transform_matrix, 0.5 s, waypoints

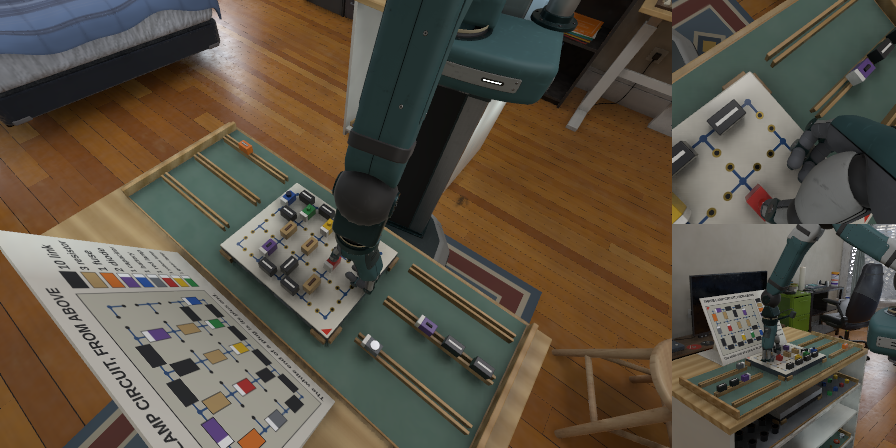R 521 -23 71, -9 -60 -80, 12 79 -60, 21, tips 15 39 124, 23 75 99, 5 76 103. Base. Camera 785 68 599, -53 -20 -83, -43 90 5
matrix: -0.989 0.115 -0.091 0.521 0.147 0.790 -0.595 -0.023 0.004 -0.602 -0.798 0.071; gripper: 0.021; thumb: 0.015 0.039 0.124; index: 0.023 0.075 0.099; middle: 0.005 0.076 0.103
base: 0.000 0.000 0.000

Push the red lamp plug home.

matrix: -0.989 0.115 -0.091 0.521 0.146 0.790 -0.595 -0.024 0.004 -0.602 -0.798 0.067; gripper: 0.004; thumb: 0.016 0.052 0.121
